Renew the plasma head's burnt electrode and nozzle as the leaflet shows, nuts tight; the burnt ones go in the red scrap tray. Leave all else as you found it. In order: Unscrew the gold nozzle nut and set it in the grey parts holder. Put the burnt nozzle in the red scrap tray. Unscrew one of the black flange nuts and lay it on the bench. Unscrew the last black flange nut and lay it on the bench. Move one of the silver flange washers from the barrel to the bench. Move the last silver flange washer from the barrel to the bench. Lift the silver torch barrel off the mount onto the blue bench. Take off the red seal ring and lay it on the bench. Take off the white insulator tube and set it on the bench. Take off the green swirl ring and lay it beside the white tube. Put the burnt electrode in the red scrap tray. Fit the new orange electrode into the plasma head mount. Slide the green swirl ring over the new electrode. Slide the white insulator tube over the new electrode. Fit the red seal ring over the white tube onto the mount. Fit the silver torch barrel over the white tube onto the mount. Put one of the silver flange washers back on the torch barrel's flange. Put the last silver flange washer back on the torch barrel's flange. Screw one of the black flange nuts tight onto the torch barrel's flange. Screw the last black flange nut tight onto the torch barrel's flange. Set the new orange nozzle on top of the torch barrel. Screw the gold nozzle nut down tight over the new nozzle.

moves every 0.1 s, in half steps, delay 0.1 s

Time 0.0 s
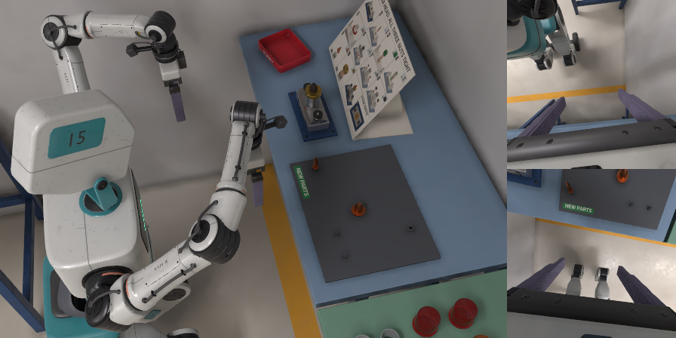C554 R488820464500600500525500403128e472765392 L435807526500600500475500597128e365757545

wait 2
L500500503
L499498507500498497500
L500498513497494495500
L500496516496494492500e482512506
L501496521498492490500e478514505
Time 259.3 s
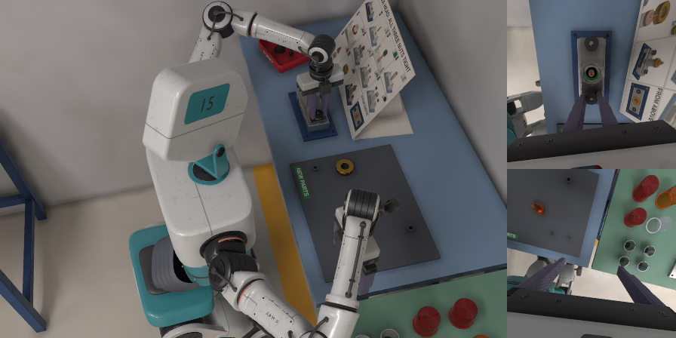C554 R547820403500600500532500405128e524783338 L537846545500600500594500535028e467773572

L500500500500610500500
L500500500500610500500e503512505
L500500500500610500500
L500500500500610500500
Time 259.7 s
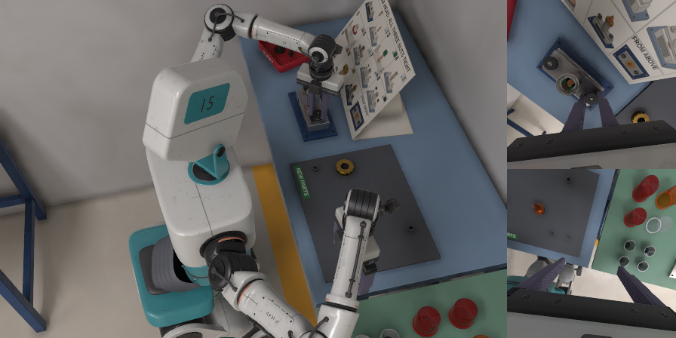C554 R547820403500600500532500405128e524783338 L537846545500600500584500445028e467777574

L500500500500610500500
L500500500500610500500e499510504
L500500500500610500500
L500500500500610500500
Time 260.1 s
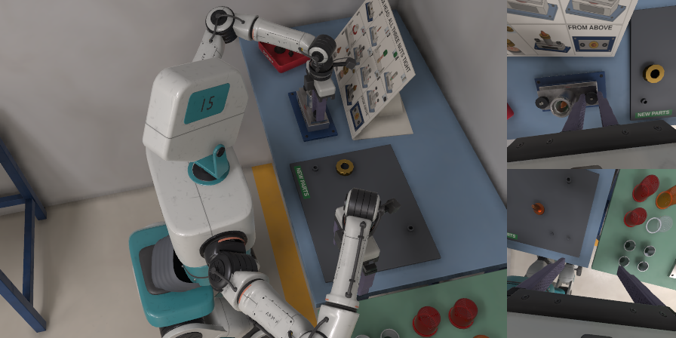C554 R547820403500600500532500405128e524783338 L537846545500600500525500403028e468780575

L500500500500610500500
L500500500500610500500e500508503
L500500500500610500500
L500500500500610500500
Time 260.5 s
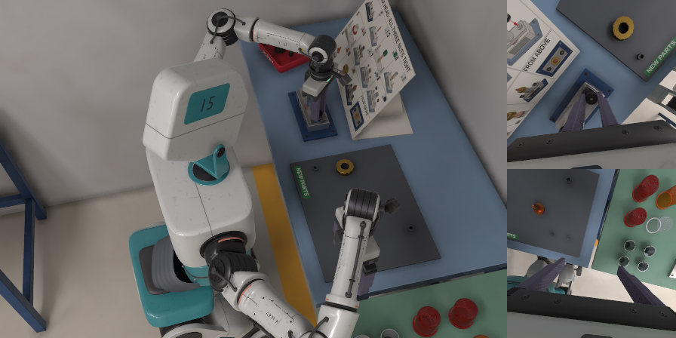C554 R547820403500600500532500405128e524783338 L537846545500600500445500416028e469783576

L500500500498608499500
L500500500500608500500e500508503
L500500500500610500500
L500500500500610500500
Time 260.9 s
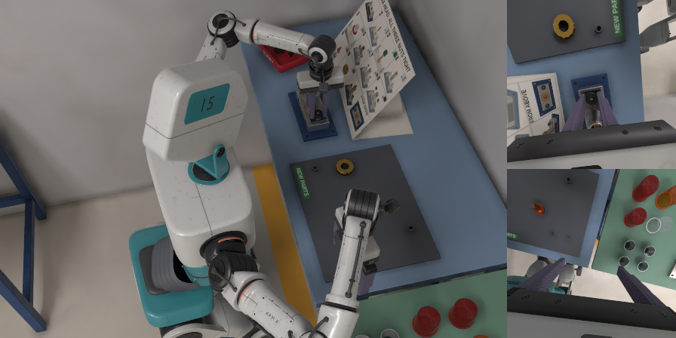C554 R547820403500600500532500405128e524783338 L537846545500600500400500494028e469785577

L500500500500610500500e500508503
L500500500500610500500
L500500500500610500500
L500500500500610500500
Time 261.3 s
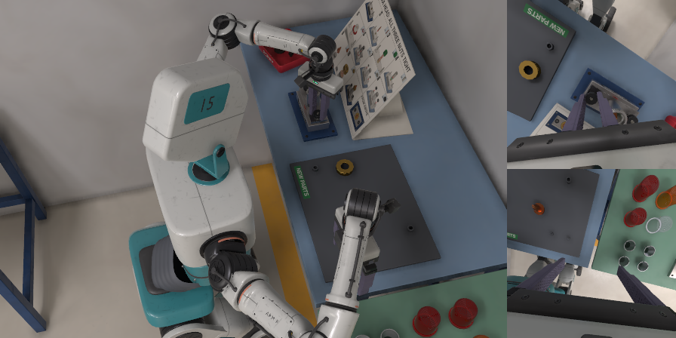C554 R547820403500600500532500405128e524783338 L537846545500600500428500570028e470788577

L500500500500610500500e502506501
L500500500500604500500
L500500500500572500500
L500500500500538500510
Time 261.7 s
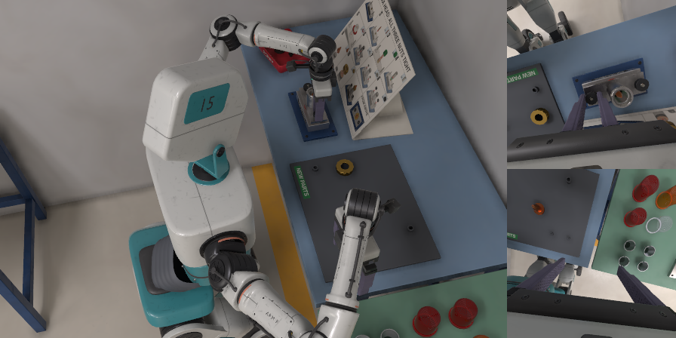C554 R547820403500600500532500405128e524783338 L537846545500600500492500600028e470790578

L500500500500516500508
hold
hold
hold
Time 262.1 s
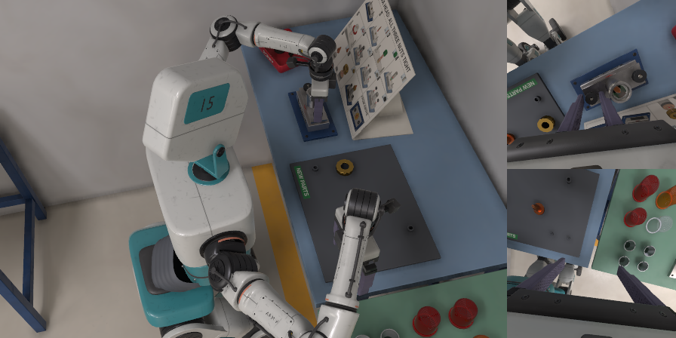C554 R547820403500600500532500405128e524783338 L537846545500600500509500600036e470790578

hold
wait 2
L500500500500454500500
L500500500500408500500e497488497
L500500500500392500500
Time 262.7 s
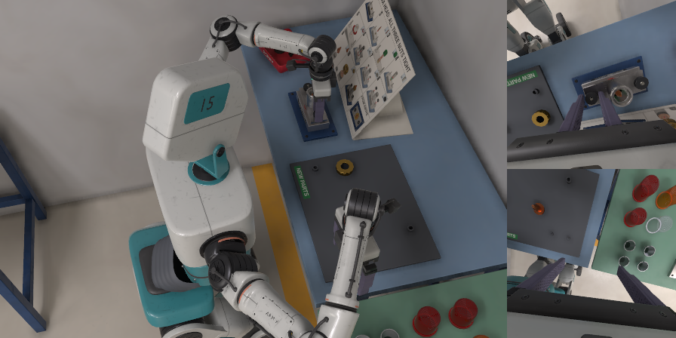C554 R547820403500600500532500405128e524783338 L537846545500600500495500600036e470790578

L500498500500390500500
L500500500500390500500
L500500500500390500500e497486497
L500500500500390500500
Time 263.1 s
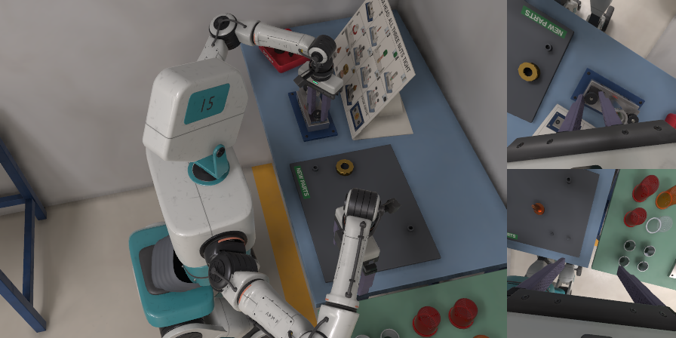C554 R547820403500600500532500405128e524783338 L537846545500600500417500556036e470788577

L500500500500390500500
L500500500500390500500
L500500500500390500500e494486498
L500500500498390499500
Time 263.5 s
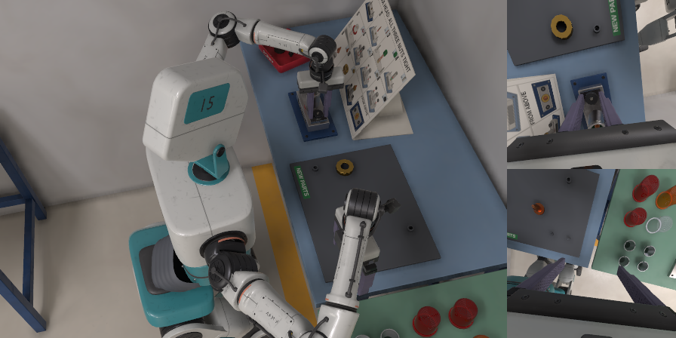C554 R547820403500600500532500405128e524783338 L537846545500600500401500486036e469786577

L500500500500390500500
L499500502500390500500e495488496
L502500501500390500500
L500500500500392500500
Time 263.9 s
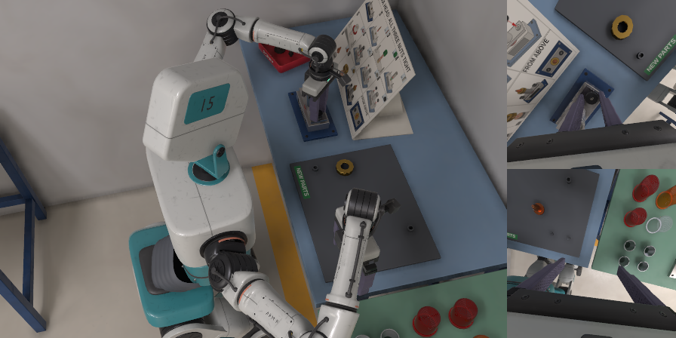C554 R547820403500600500532500405128e524783338 L537846546500600500453500412036e469783576

L500500500500392500500e498486496
L500500500500390500500
L501498498500390500500
L500500500500390500500e498484493
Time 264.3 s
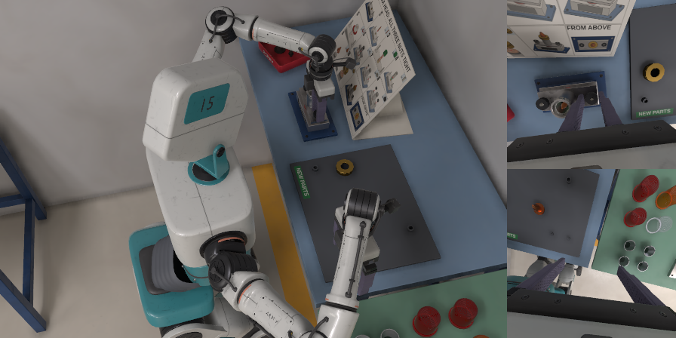C554 R547820403500600500532500405128e524783338 L537846546500600500533500406036e468780575

L500500500500390500500
L498500499500390500500
L500500500500390500500
L500500500502390501500e499482492
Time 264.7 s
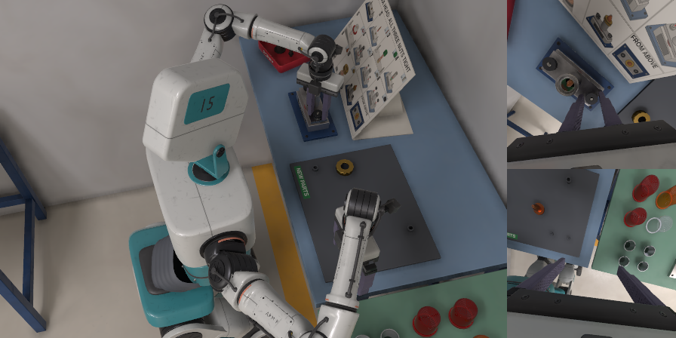C554 R547820403500600500532500405128e524783338 L537846545500600500592500462036e467777574

L500500500502392501500
L500500500500392500500e498480490
L500500500500396500500
L500498500500428500500
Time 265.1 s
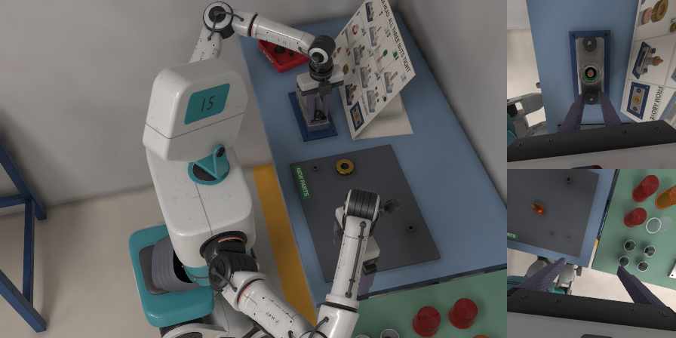C554 R547820403500600500532500405128e524783338 L537846546500600500591500542036e467774572

L502500501500464500464
L500500500500486500500
L500500500500496500500
hold
